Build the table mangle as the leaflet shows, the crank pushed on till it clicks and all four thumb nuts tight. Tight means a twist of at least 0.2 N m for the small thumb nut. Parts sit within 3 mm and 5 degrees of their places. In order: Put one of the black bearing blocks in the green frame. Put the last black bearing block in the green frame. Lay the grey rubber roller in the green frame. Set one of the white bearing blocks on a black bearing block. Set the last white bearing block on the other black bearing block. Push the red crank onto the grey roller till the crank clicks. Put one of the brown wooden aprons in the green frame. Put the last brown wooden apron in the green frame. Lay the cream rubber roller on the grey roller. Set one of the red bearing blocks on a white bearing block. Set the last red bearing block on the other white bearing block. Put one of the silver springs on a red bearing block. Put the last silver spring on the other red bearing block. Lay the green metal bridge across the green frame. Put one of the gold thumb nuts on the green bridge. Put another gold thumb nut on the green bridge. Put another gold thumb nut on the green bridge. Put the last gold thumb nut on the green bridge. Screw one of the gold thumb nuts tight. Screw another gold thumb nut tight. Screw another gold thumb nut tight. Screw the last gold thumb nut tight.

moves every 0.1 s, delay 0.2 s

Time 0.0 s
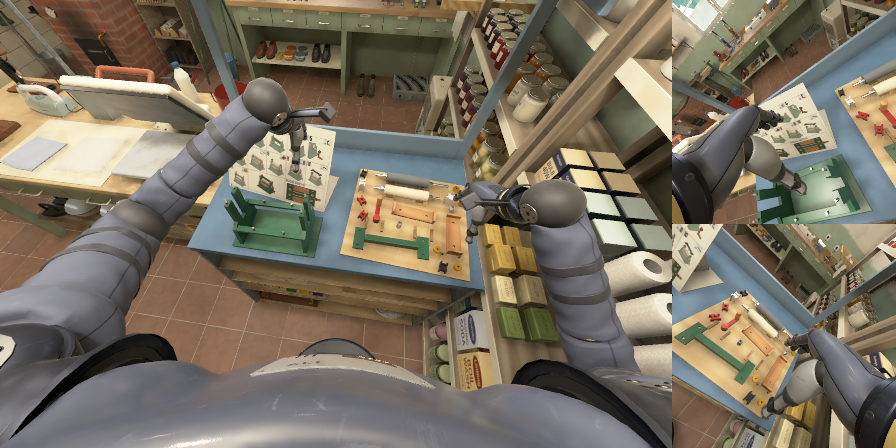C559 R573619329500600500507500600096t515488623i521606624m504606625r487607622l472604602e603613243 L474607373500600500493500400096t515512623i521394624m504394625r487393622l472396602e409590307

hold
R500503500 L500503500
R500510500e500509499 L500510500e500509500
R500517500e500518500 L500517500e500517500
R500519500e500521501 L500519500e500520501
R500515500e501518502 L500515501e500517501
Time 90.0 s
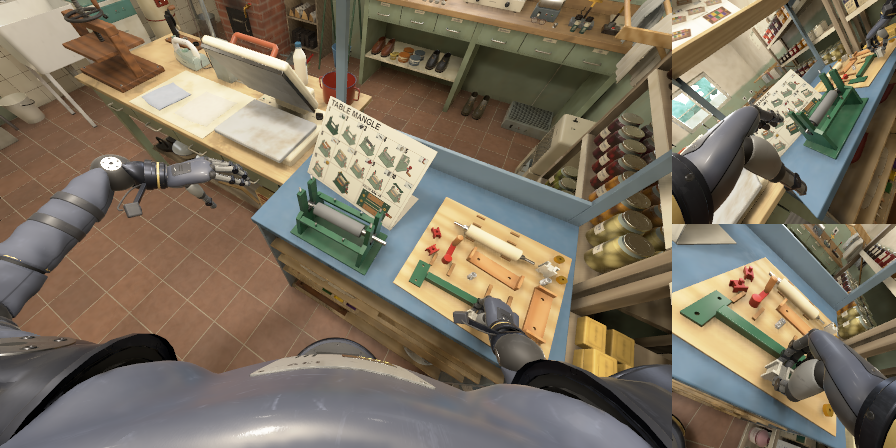C559 R590667281502600503554497584018t515530624i521563625m504563625r488557622l472559609e572606180 L427623351541590515416544468096t515512623i521394624m504394625r487393622l472396602e370586263

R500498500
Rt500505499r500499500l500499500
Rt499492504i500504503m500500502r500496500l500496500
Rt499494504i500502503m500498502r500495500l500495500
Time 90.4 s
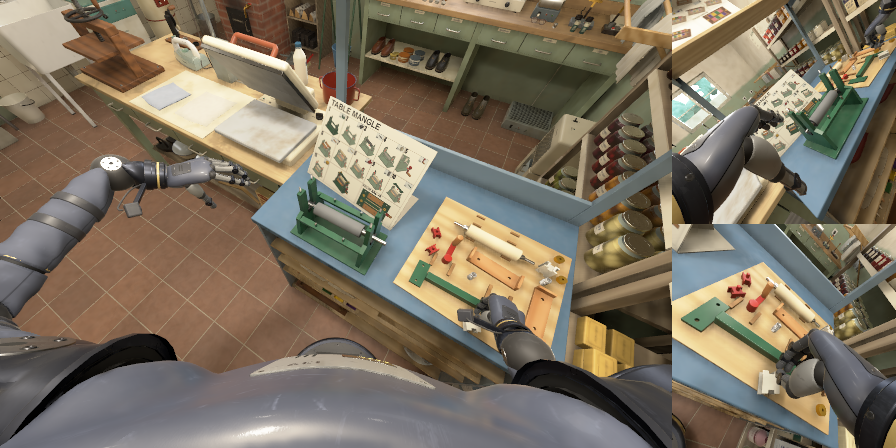C559 R590664281502600503554497584000t516542621i521554623m504558624r488557622l472559609e573606179 L427623351541590515416544468096t515512623i521394624m504394625r487393622l472396602e370586263

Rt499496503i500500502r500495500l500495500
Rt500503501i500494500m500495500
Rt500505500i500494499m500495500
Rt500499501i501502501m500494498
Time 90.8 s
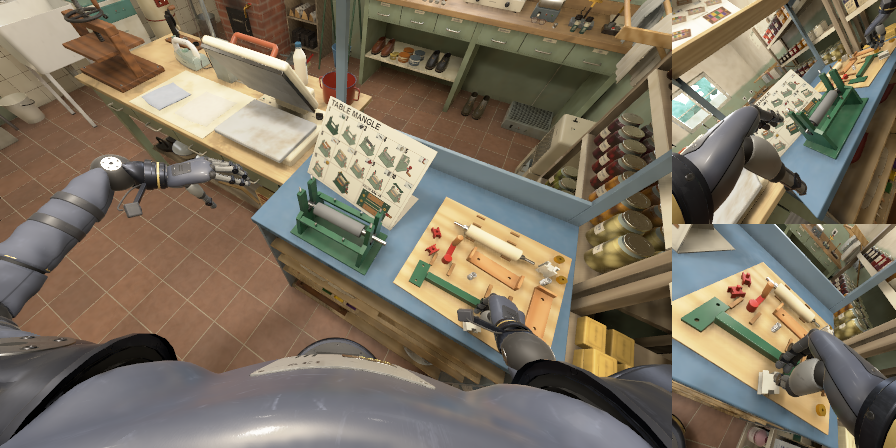C559 R590664281502600503554497584004t515537624i521555626m504556626r488551622l472553609e573606179 L427623351541590515416544468096t515512623i521394624m504394625r487393622l472396602e370586263

Rt499483503i499522504m501488486r501492493l502498498
Rt499464502i498538502m502486467r503483474l508487487
Rt500457499i497545498m502492458r503486455l510482467
Rt501468497i495531495m501500467r501498454l506490458
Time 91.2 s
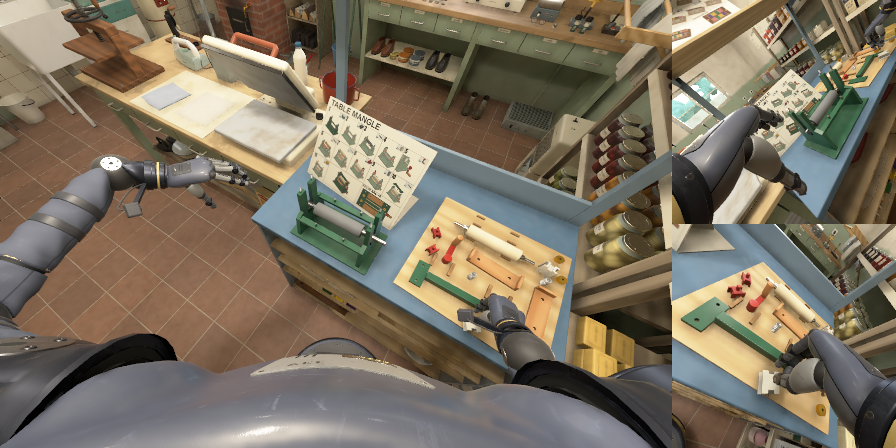C559 R590664281502600503554497584018t514524627i521572629m505541610r489542613l475548606e573606179 L427623351541590515416544468096t515512623i521394624m504394625r487393622l472396602e370586263

Rt501479496i496518496r499506472l499499465
Ri497507498m500502495r499505490l499504481
Rm500502497r500502497l499502494
Rm500502497l500501498
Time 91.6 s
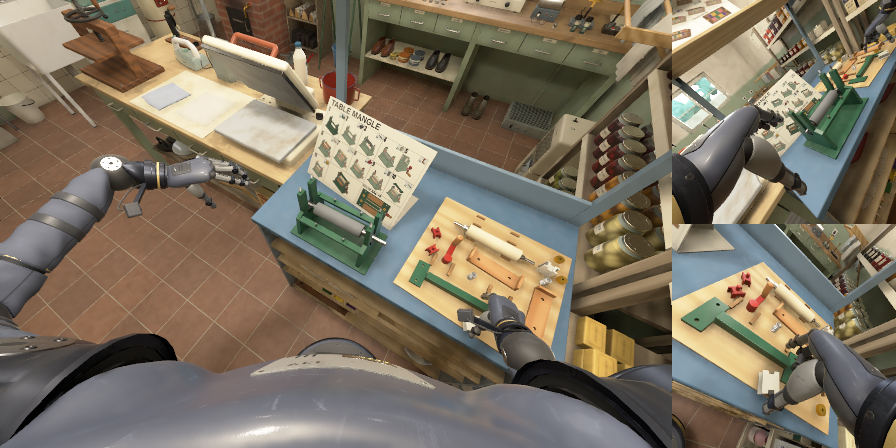C559 R590664281502600503554497584069t515490624i516605624m506541577r490540568l479538562e573606179 L427623351541590515416544468096t515512623i521394624m504394625r487393622l472396602e370586263

Rr500500499e487505500
Re471511502
Re464512504
Re463512506
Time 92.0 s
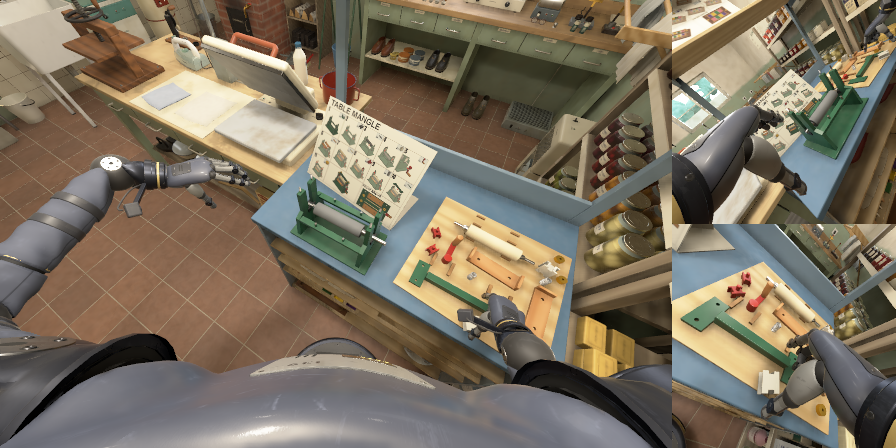C559 R590664281502600503554497584072t515488623i515605624m506543575r490540566l479539560e566608180 L427623351541590515416544468096t515512623i521394624m504394625r487393622l472396602e369586263

Re463511509
Re463510511
Re471507510
hold
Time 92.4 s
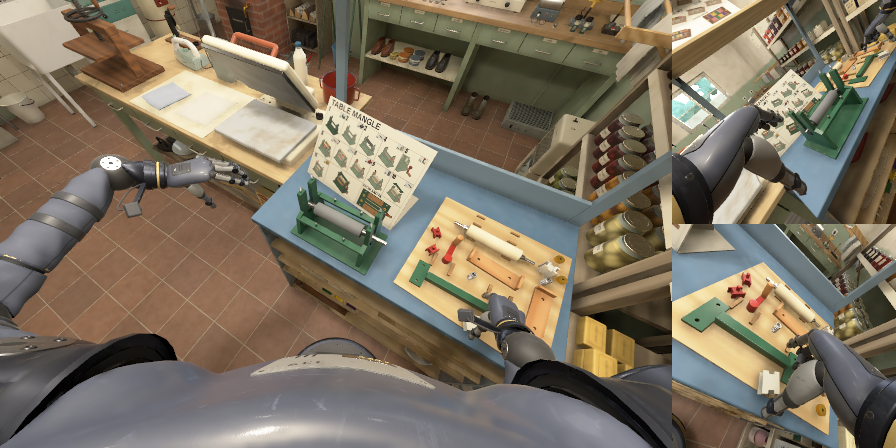C559 R590664281502600503554497584072t515488623i515605624m506543574r490540566l479539560e551613184 L427623351541590515416544468096t515512623i521394624m504394625r487393622l472396602e370586263

hold
hold
R499500502500495501500t500509501i500496501e522497495
R497501505499488503500t500517502i500489502e549491490
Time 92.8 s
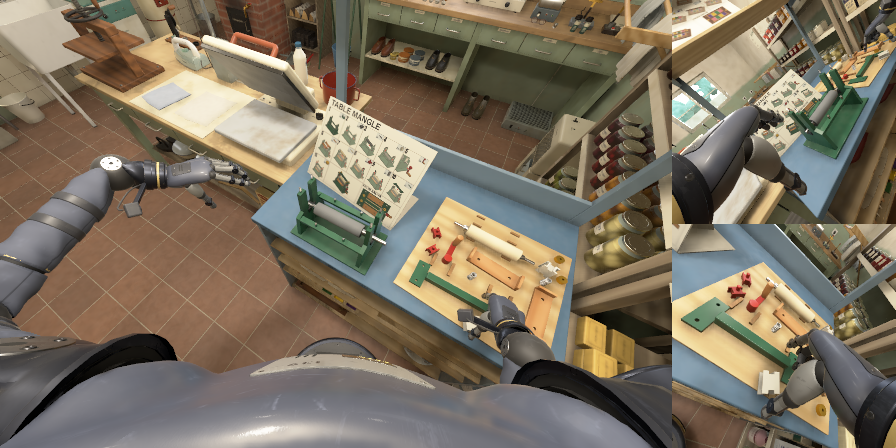C559 R590664281502600503554497584072t515488623i515605624m506543574r490540566l479539560e547614185 L427623351541590515416544468096t515512623i521394624m504394625r487393622l472396602e370586263

R496502507497481505500t500516501i500487501e569486493
R495502509497476507500t500512500i500486500
R494502509497474508500t500511500i500489500
R493501508496473507500t500507500i500488500
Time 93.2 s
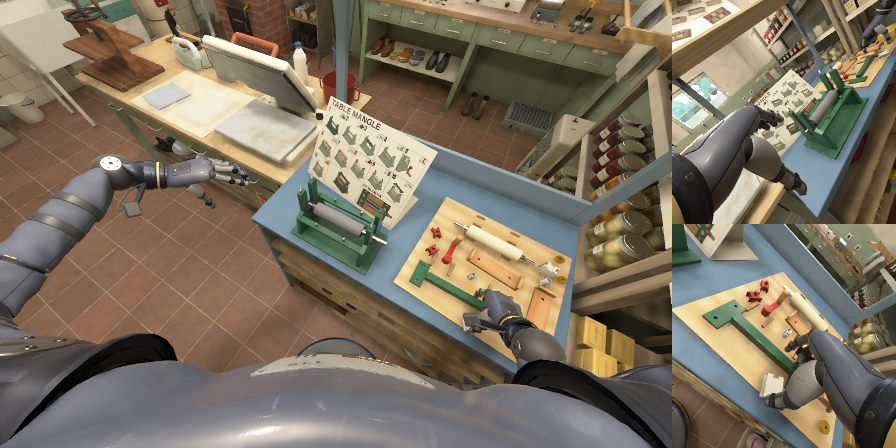C559 R588665284495600499530503595047t515505625i515591625m506543574r490540566l479539560e574608183 L427623351541590515416544468096t515512623i521394624m504394625r487393622l472396602e369586263

R494501506496473507500t500507500i500494500
R495501505497473508500i500495500
R497501502497473508500i500497500e552473528
R499501500497473508500i500496500m500500499
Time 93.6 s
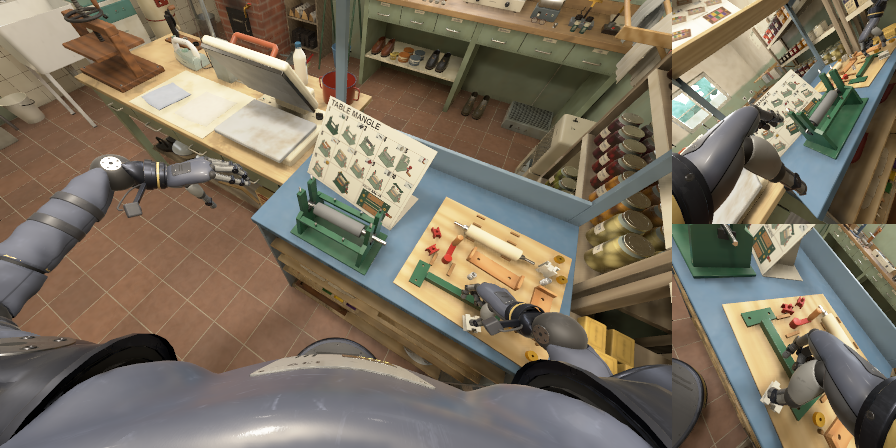C559 R585666286487598489488509599034t515513624i515581625m506543574r490540566l479539560e602598191 L427623351541590515416544468096t515512623i521394624m504394625r487393622l472396602e370586263

R499501499497473508500t500506499i500491499m500500498r500500498l500500498e533482531
R500501497496473508500t500502500i500497500m500500499r499500500l500500499
R502502496496473508500t500499500i500502500m500500501r500500501l500500501
R505502495497473507500t500497500r500500501l500500501
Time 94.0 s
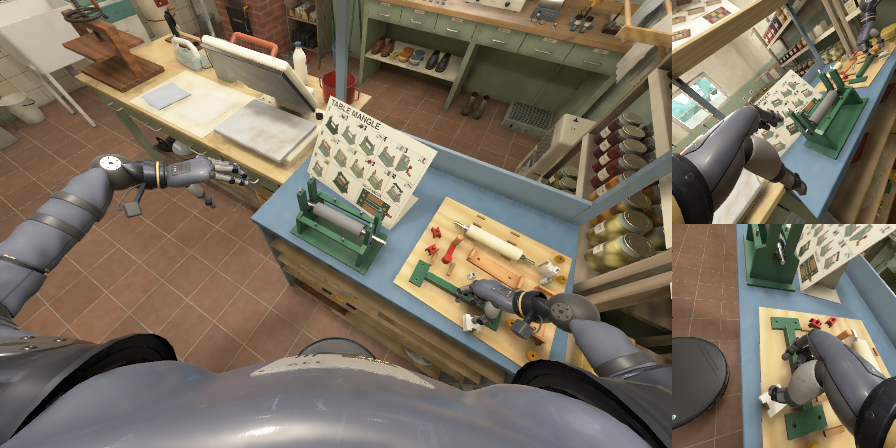C559 R584666285482596477448511585026t515518624i515574625m506543573r490540565l479539559e617589204 L427623351541590515416544468096t515512623i521394624m504394625r487393622l472396602e369586263

R508502493497473507500
R511502491496473508500
R512502491496473507500
R511502491497475507500
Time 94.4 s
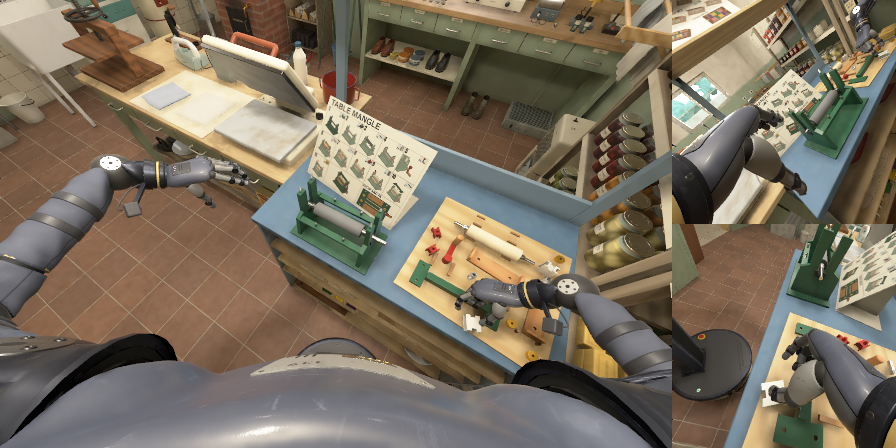C559 R588667281484592465417507556031t515515624i515578625m506543574r490540566l478539560e621590216 L427623351541590515416544468096t515512623i521394624m504394625r487393622l472396602e369586263

R509502493497479506500
R507501495497484504500
R504500497498491502500
hold
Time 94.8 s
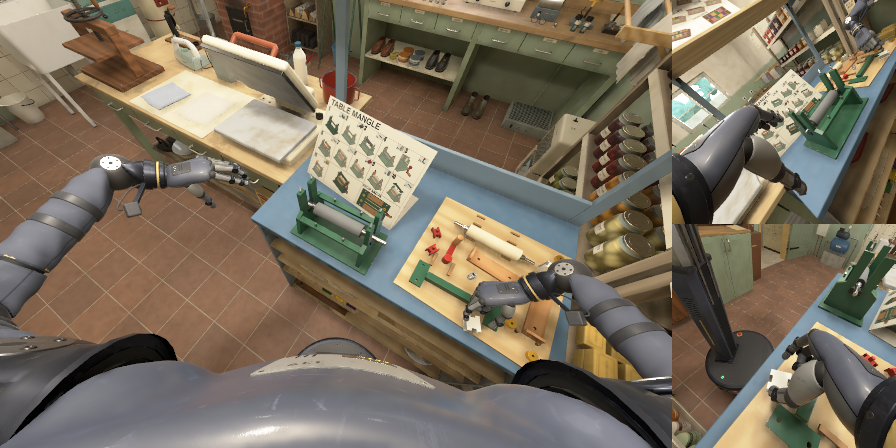C559 R592668278489589457404500526031t515515624i515578625m506543575r490540566l478539560e621593225 L427623351541590515416544468096t515512623i521394624m504394625r487393622l472396602e369586263

hold
hold
R499508500
R498516501501499500500
R499520501
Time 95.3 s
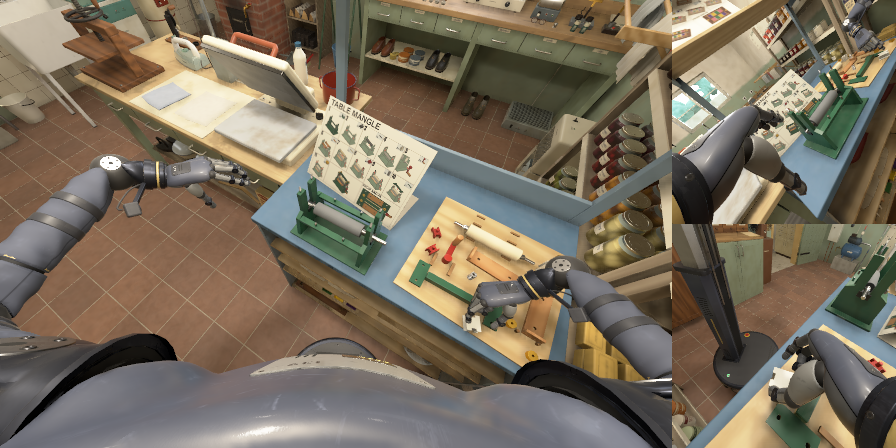C559 R592668278489589456403500524031t515515624i515578625m506543575r490540566l478539560e621594226 L427623351541590515416544468096t515512623i521394624m504394625r487393622l472396602e369586263

R500521501500499499500
R500517500
R499512500500500500500
R500506500
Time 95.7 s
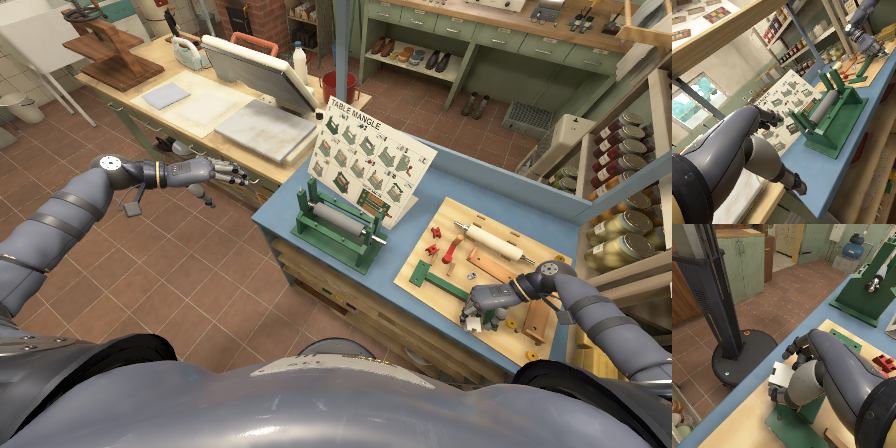C559 R592677278490589456403500522031t515515624i515578625m506543575r490540566l478539560e617599228 L427623351541590515416544468096t515512623i521394624m504394625r487393622l472396602e369586263

hold
hold
Rt500505500i500496500
Ri500495500
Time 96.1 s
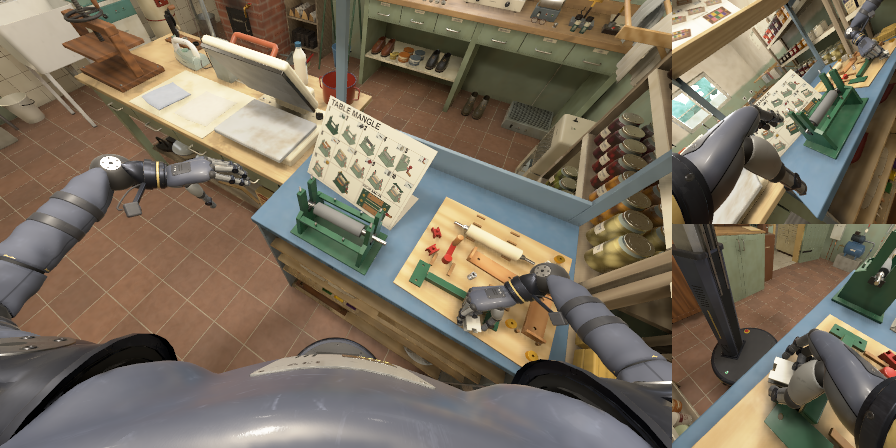C559 R592679278490589456403500523031t515515624i515578625m506543575r490540566l478539560e616600229 L427623351541590515416544468096t515512623i521394624m504394625r487393622l472396602e369586263

Rt500505500
Rt500504500i500496500
Rt500503500i500496500
Rt500503500i500496500
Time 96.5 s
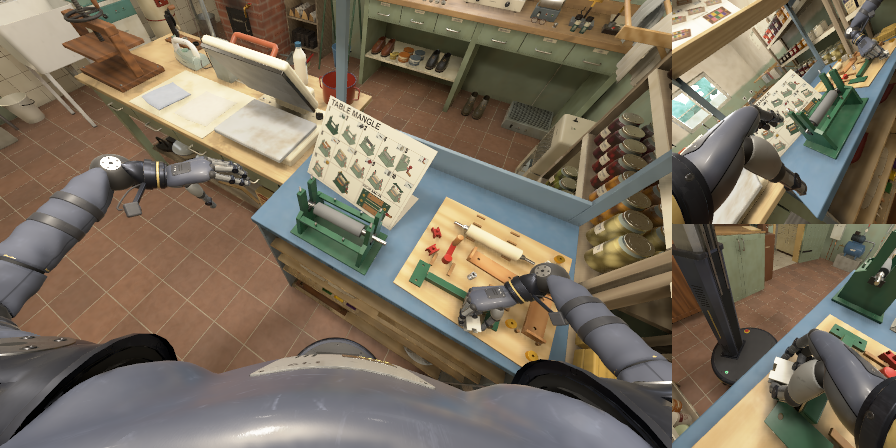C559 R592679278490589456403500523023t515520624i515573625m506543574r490540566l478539560e616600229 L427623351541590515416544468096t515512623i521394624m504394625r487393622l472396602e369586263

Rt500503500i500496500
Rt499503500i499496500
Rt499504500i499496500
Rt500499500i500499500
Rt501505499i501494499m500500499r500500499l500500499
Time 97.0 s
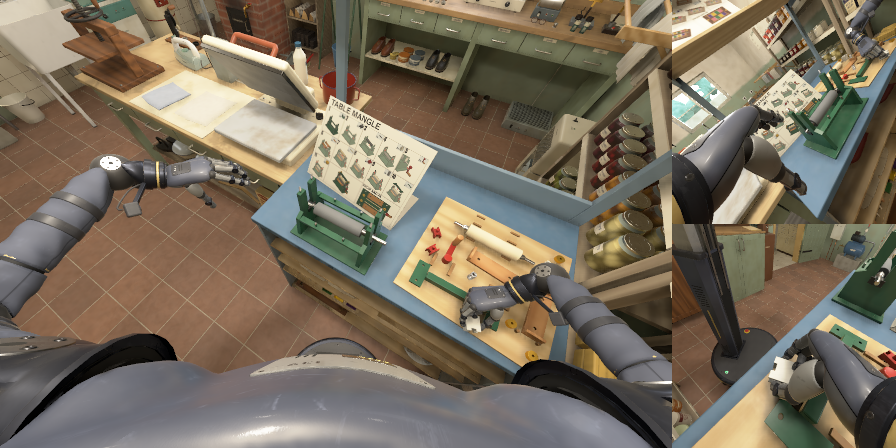C559 R592679278490589456403500523018t515523624i515569626m506543574r490540566l478539560e616600229 L427623351541590515416544468096t515512623i521394624m504394625r487393622l472396602e369586263

Rt501510498i501490497m500500497r500500497l501500497
R500499500t501511498i501490497
R500495500t501512498i501489498m500500497r500500497
R500490500m500500497r500500497l501500498
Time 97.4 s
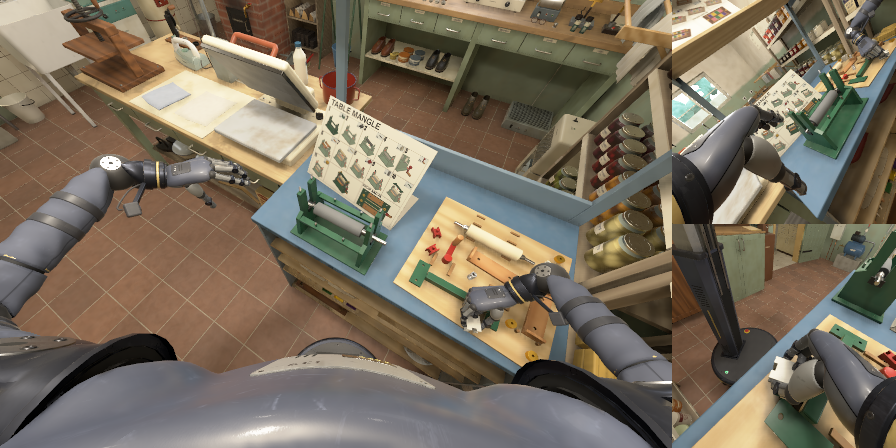C559 R592679278490589456403500523014t515525624i515566625m506543572r490540564l479539557e616600229 L427623351541590515416544468096t515512623i521394624m504394625r487393622l472396602e369586263

R500484500i502490498m500500497l501500498
R500479500m500500497r500500497l500500498
R500479499t500508498i501493498m500500497r500500497l500500498
R500483500m500500497l500500498
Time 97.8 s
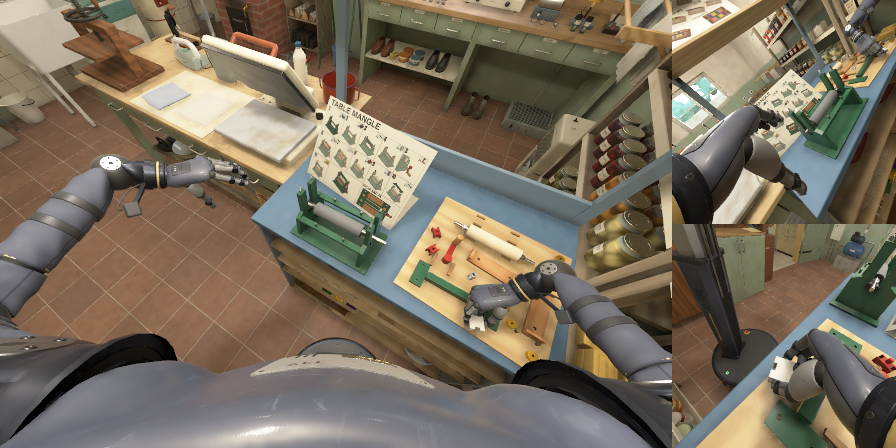C559 R592674278490589456403501523014t515525624i516565625m506544569r490540561l479539555e618598227 L427623351541590515416544468096t515512623i521394624m504394625r487393622l472396602e369586263

R500491500m500500497r500501497l500501498
Rm500500497l500501498
R500500500
hold
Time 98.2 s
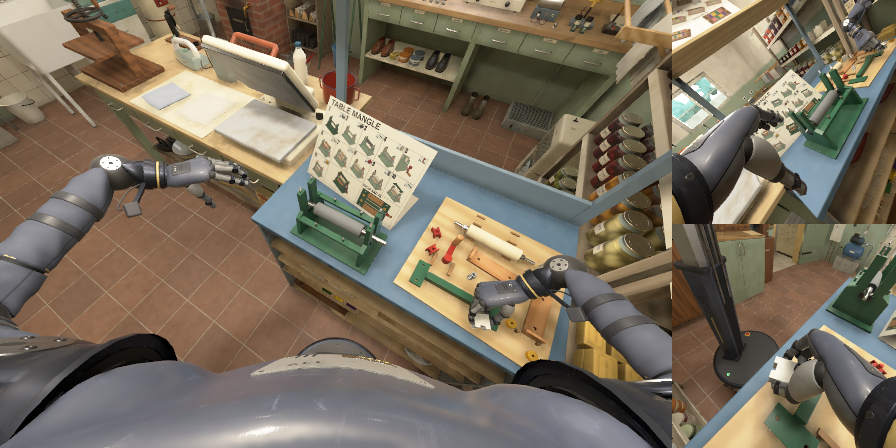C559 R592668278490589456403500523014t515525624i515566625m506544564r490540557l479540552e621594226 L427623351541590515416544468096t515512623i521394624m504394625r487393622l472396602e369586263

Rt501508499m500501499r499502499l500501499
Re491512496
Re481523492
Rt501509498r500501499e477526492
Rt501511497i501490497e476526495
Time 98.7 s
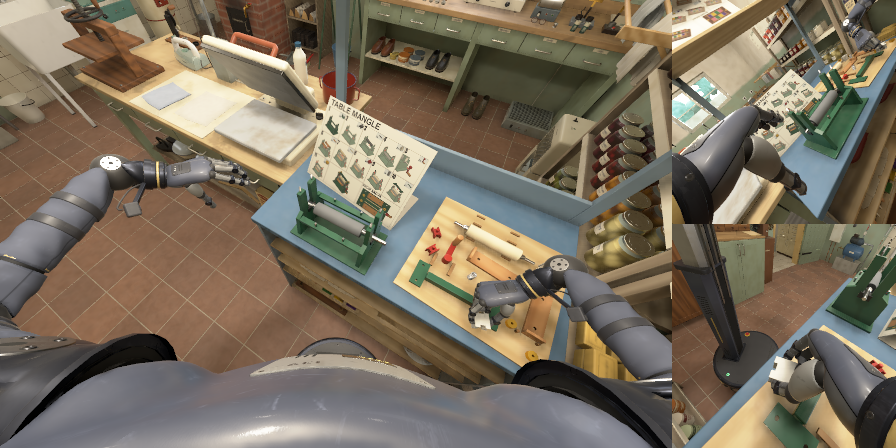C559 R592668278490589456403500523015t515525624i515566625m506545563r490542556l478541551e617599224 L427623351541590515416544468096t515512623i521394624m504394625r487393622l472396602e369586263

Rt501509498i501492498e475526497
Rt501511498i501490498e473525500
Rt502512497i502488497e472524502
Rt502516496i503485496e480517503
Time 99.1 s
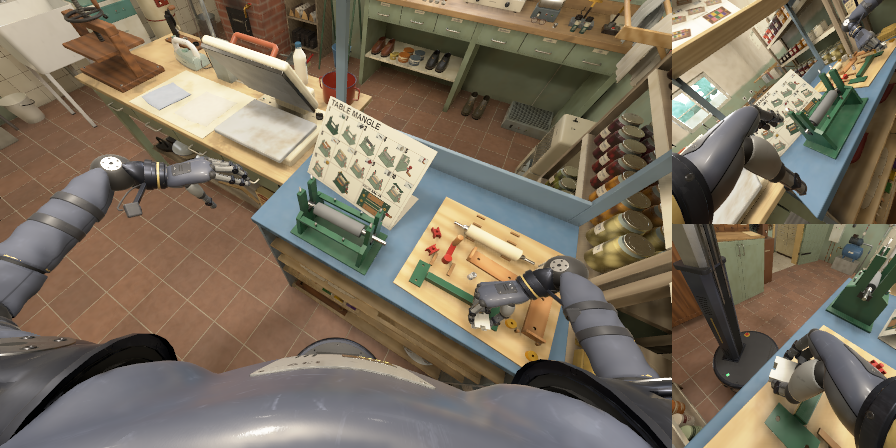C559 R592668278490589456403500523014t515526624i515566625m506545563r490543556l478541551e605611222 L427623351541590515416544468096t515512623i521394624m504394625r487393622l472396602e369586263

Rt502517495i503483495
Rt501512497i502488497m500501499
Rt500506499i500493499l500501500
hold
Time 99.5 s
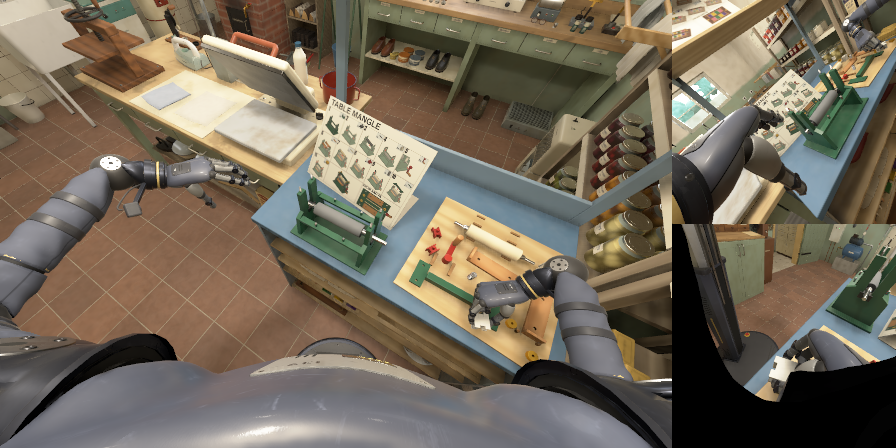C559 R592668278490589456403500523013t516527624i516566625m506545563r490543556l478541551e600615223 L427623351541590515416544468096t515512623i521394624m504394625r487393622l472396602e370586263

Ri500493498
R498499501504500499500e502497493
R495498502510501497500e505493485
R492498503516502496500e500494475
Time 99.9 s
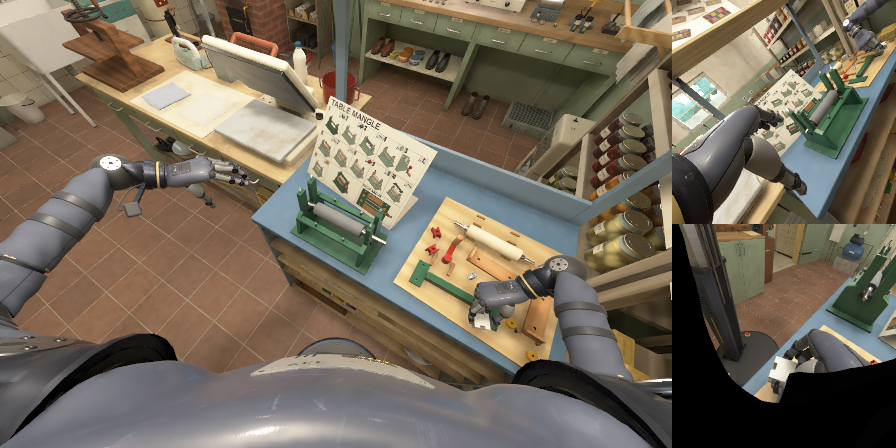C559 R592668278491590458403500523015t515526624i515566625m506546562r490543555l478542551e601614222 L427623351541590515416544468096t515512623i521394624m504394625r487393622l472396602e369586263

R490498504521502495500t501508498
R489498505524503494500
R488498506525503493500
R487499506526503493500t500507499
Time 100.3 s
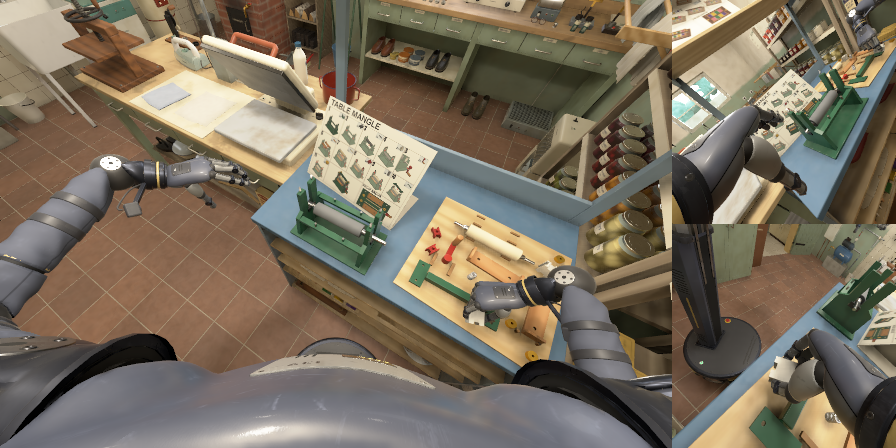C559 R588668281498599487404501526015t516526624i515566625m506546562r490543555l478542551e597613209 L427623351541590515416544468096t515512623i521394624m504394625r487393622l472396602e369586263

R488500505526503493500t500509498i501491498
R488501505525503493500t500508498
R488502506525503493500t500507499i501493499e457501471
R488503506526503493500t501509498i502491498
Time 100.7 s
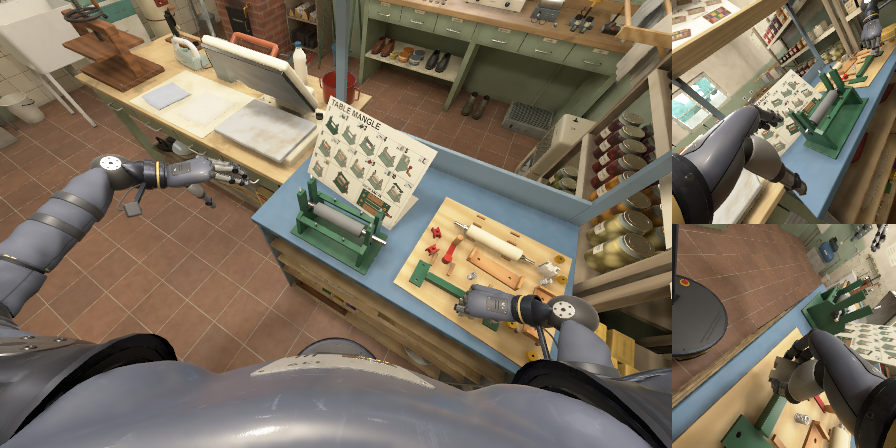C559 R583667286509596525405501531014t515526624i515566625m506546562r490543555l478542551e584613194 L427623351541590515416544468096t515512623i521394624m504394625r487393622l472396602e369586263

R488504506526503493500t501508498i502492498e462495475
R487504506526503493500t500509498i501491498e476489477
R488506507526503493500t500511497i501489497e486487481
R490511506523502493500t501513497i502487497e489493489
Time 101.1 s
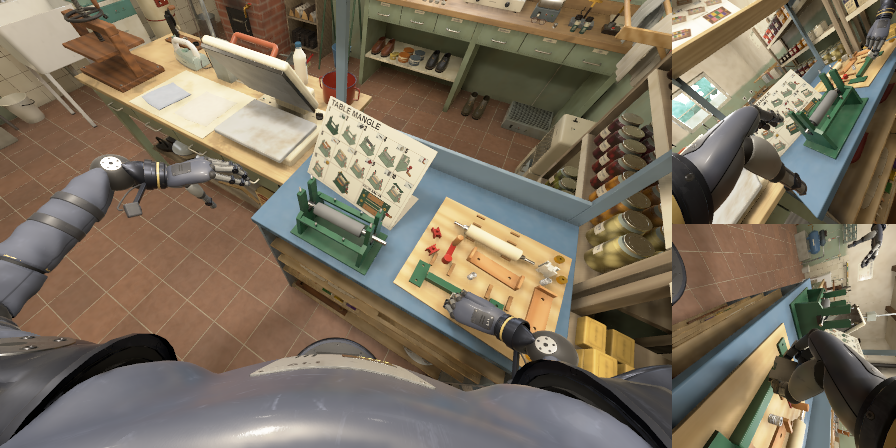C559 R578668290521578559407498536014t515526624i516566625m506546562r490543555l478542551e568611183 L427623351541590515416544468096t515512623i521394624m504394625r487393622l472396602e370586263

R492516504519502494500t501515496i502485496e486501497
R495517503512502497500t501513497i502487496e492504502
R497516502t501508499i501492498e503503504
R499511500t501506499i501494499e506502503
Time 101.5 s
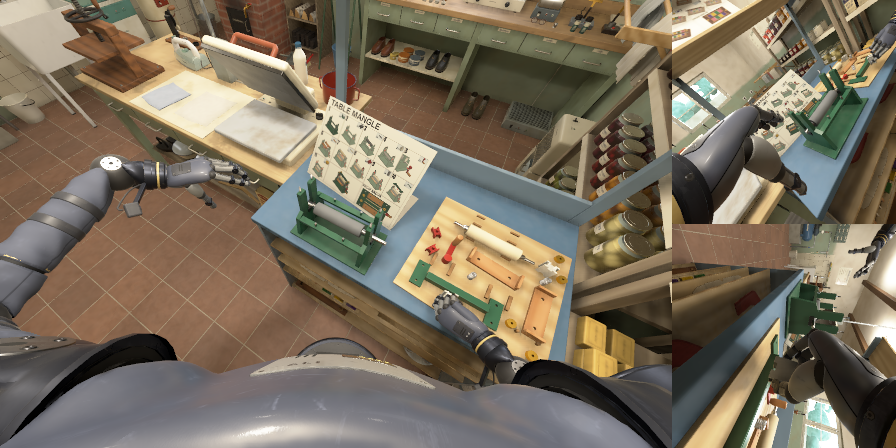C559 R575672293529557577408496538014t515527624i515565625m506546562r490543555l478542551e563609181 L427623351541590515416544468096t515512623i521394624m504394625r487393622l472396602e369586263

hold
hold
R500500500
hold
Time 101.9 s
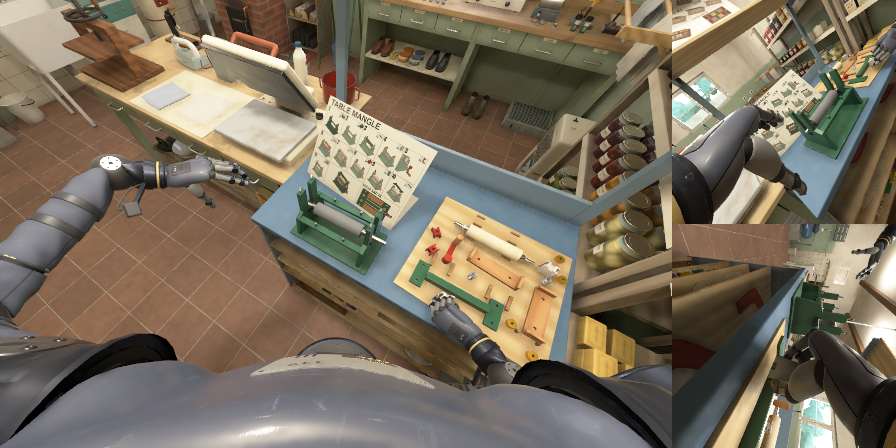C559 R575676293530556578408495539015t516526624i516566625m506546562r490543555l478542551e564610182 L427623351541590515416544468096t515512623i521394624m504394625r487393622l472396602e369586263

R500502500
R500505500
R501506500
R501506500
R500504500
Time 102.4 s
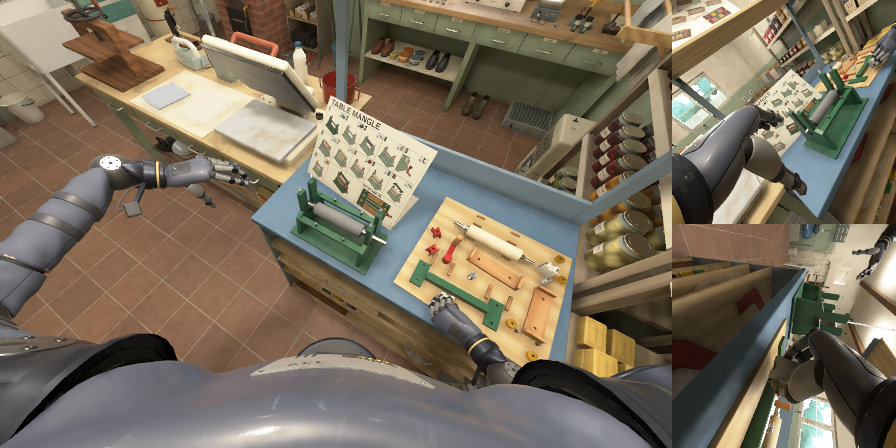C559 R575677293530556578408495538015t516526624i516566625m506546562r490543555l478542551e564611182 L427623351541590515416544468096t515512623i521394624m504394625r487393622l472396602e369586263

hold
hold
Rt500506499
R500499500t500502499i500498499
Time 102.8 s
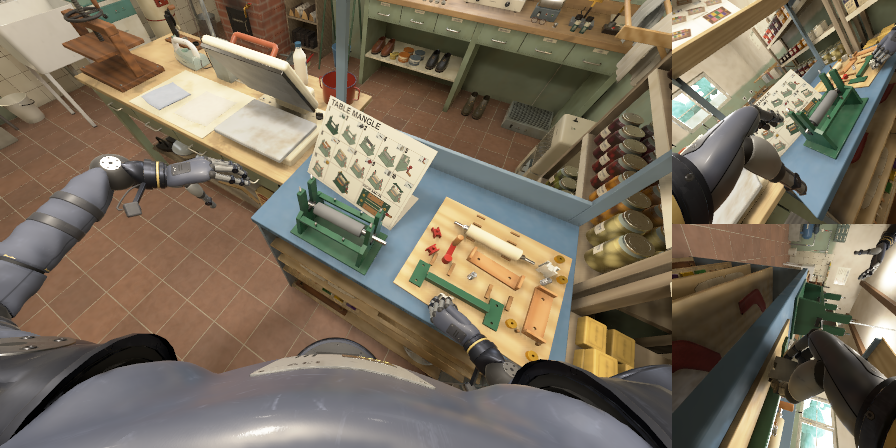C559 R575679293530556578408495538015t516526624i516566625m506546562r490543555l478542551e563612183 L427623351541590515416544468096t515512623i521394624m504394625r487393622l472396602e369586263

Rt500499500i500501500
R500499500t500498500i500502500
R500495500t500497500i500503500
R500489499t500496500i500504500
R500482499t500490500i500512500m500499504r500499504l501498502
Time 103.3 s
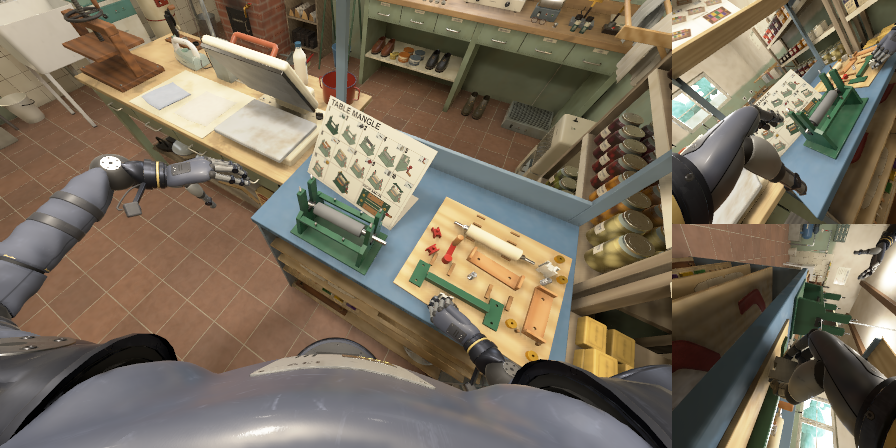C559 R575678293530556578408495538018t515524624i515568625m506546562r490543555l478542551e564611182 L427623351541590515416544468096t515512623i521394624m504394625r487393622l472396602e369586263

R500477500t500490500i500513500m500499506l500499502
R500478500i500509500r500498507l500499504
R500483500m500500506r500499504l500499503
R500491500m500500506l501498505
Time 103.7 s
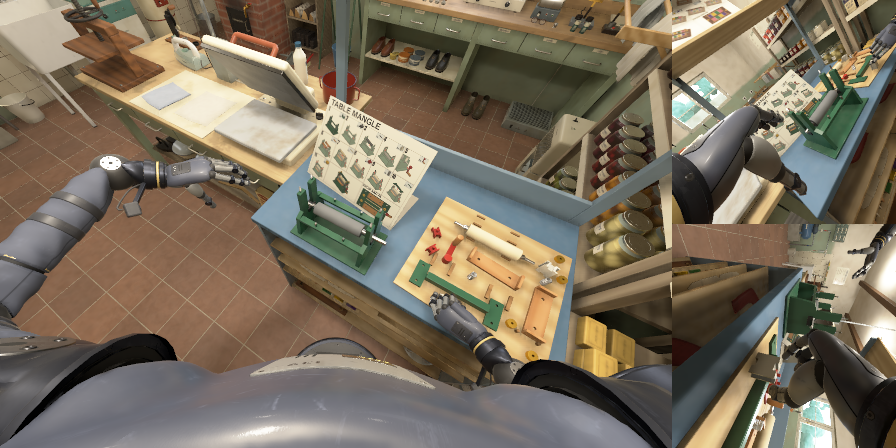C559 R575669293530556577408496538034t515514624i515581625m506544567r490541560l478541553e567607179 L427623351541590515416544468096t515512623i521394624m504394625r487393622l472396602e369586263

R500497500m500499505r500500502l501499504
Rm500499503r500500502l501499504
Rr500500502
Rr500500502
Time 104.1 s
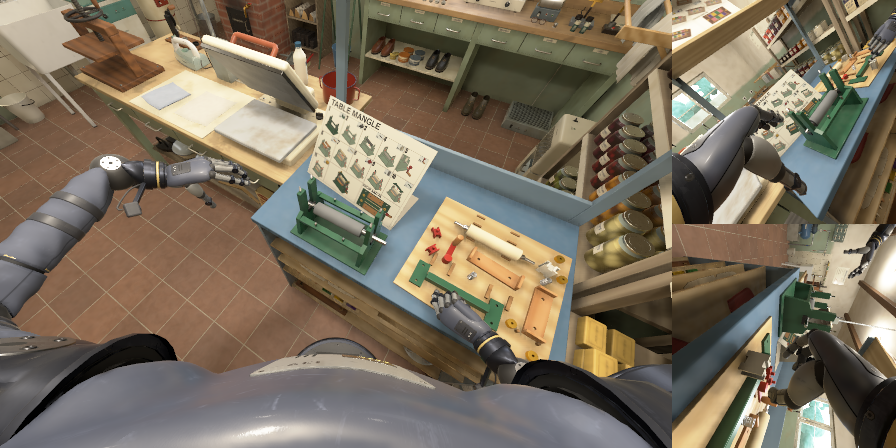C559 R575666293530556577408496538035t515512624i515581625m506543574r490541564l479539559e568606178 L427623351541590515416544468096t515512623i521394624m504394625r487393622l472396602e369586263

Rt500497501i500504501m499500505r500500501
Rt500490501i503511501m499505522
Rt500482500i505520500m498527543
Rt500480499i506520499m500552545r500500501
Rt500485498i506513498m499553529
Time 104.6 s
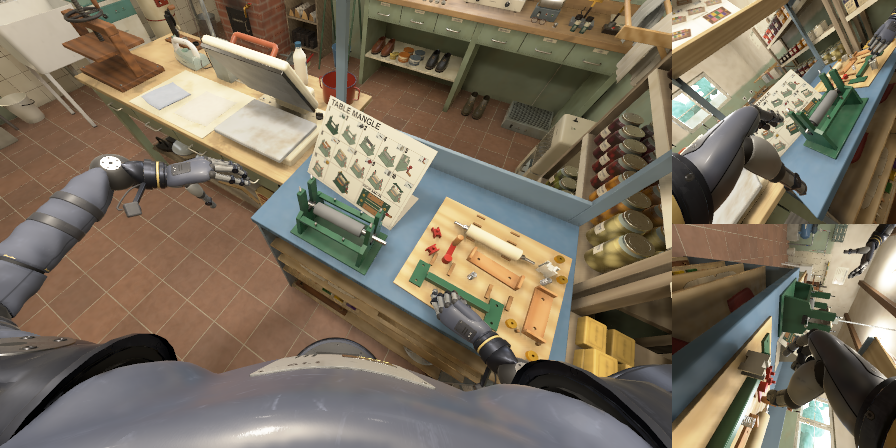C559 R575666293530556577408496538052t515503625i518592626m505548597r490541565l479539560e568606178 L427623351541590515416544468096t515512623i521394624m504394625r487393622l472396602e369586263

Rm502538509
Rm502519500
hold
Rt500499500
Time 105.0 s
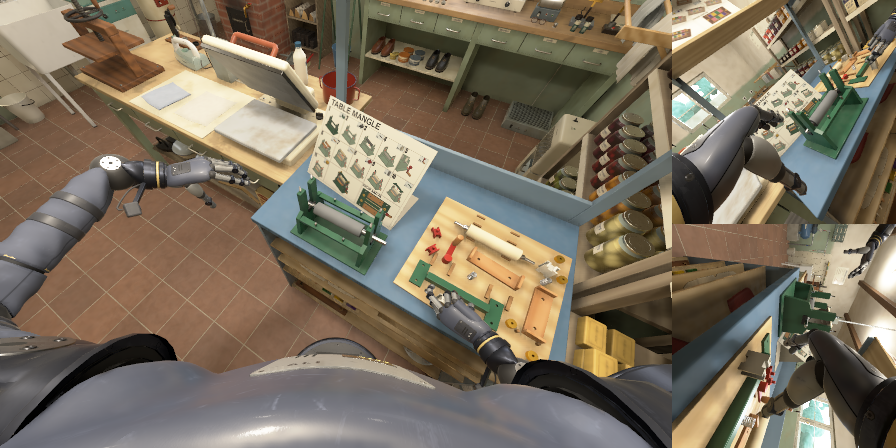C559 R575666293530556578408496538096t515489623i524605624m506603626r490541566l479539560e568606178 L427623351541590515416544468096t515512623i521394624m504394625r487393622l472396602e369586263

R500500500500498498500t500512501i500492501m500492500
R498499501500494494500t500517502i500488501m500488500
R496498501499490489500t500515501i500487500m500488500
R495497501499486484500t500511500i500489500m500488500
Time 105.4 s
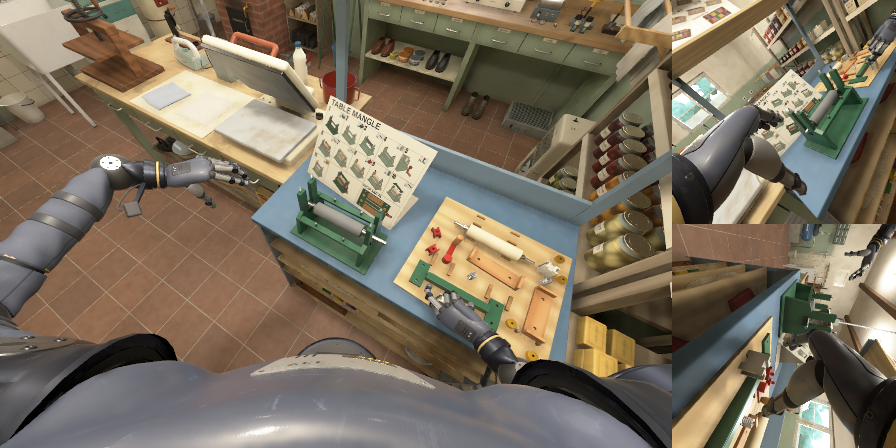C559 R574666293529555579406499535086t515498625i524598626m507599625r490541566l479539560e569606178 L427623351541590515416544468096t515512623i521394624m504394625r487393622l472396602e370586263

R494496502499483482500t500511500i500489500m500488500
R495496503497482482500t500513500i500488500m500488500
R496496505495481482500t500511500i500489500m500488500
R500495507493481483500t500500499i500500499m500499500
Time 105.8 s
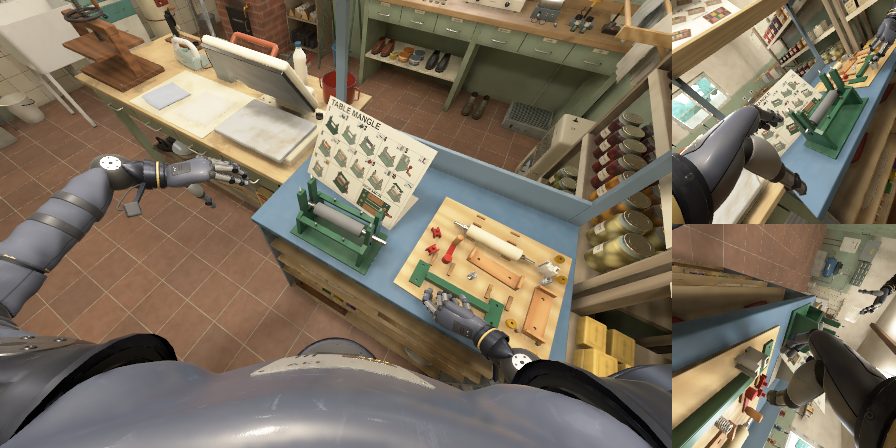C559 R571664294523550584404525511056t515512625i524583626m507585625r490541566l479539560e580604180 L427623351541590515416544468096t515512623i521394624m504394625r487393622l472396602e369586263

R504494510489482484500t500506499i500497500m500496499r500500499l500500499
R509494514485483486500t500502500i500496500m500495500r500499500l500501500
R511494515482484488500t500506500m500495499r500500499l500500499e537506546
R511494513480484489500t500500501i500498500m500498500r500500501l500500501e536503551
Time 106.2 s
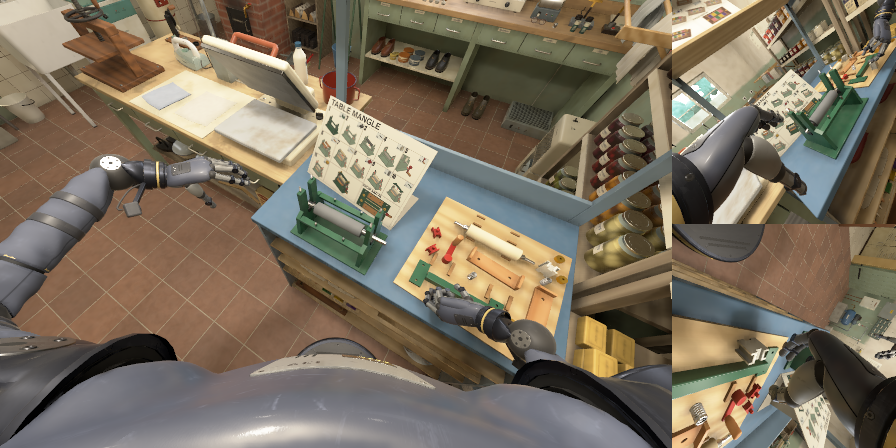C559 R573662298512559580414547478044t515519624i524578625m507578625r490540565l479539559e594605191 L427623351541590515416544468096t515512623i521394624m504394625r487393622l472396602e370586263

R508495509479485491500t500503500i500498500m500498500l501500500
R505495504479486493500t500499500i500499500m500499501l500500501
R502495498478486495500m500499500
R500495494476486497500
